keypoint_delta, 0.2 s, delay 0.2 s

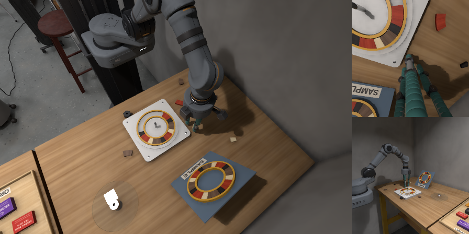R 85 650 308, 0 100 0, -20 0 98, 33. Base. Camera 681, 2 89 46, 100 -2 0

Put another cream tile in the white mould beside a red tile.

R501509500491499499504499501 B500500500
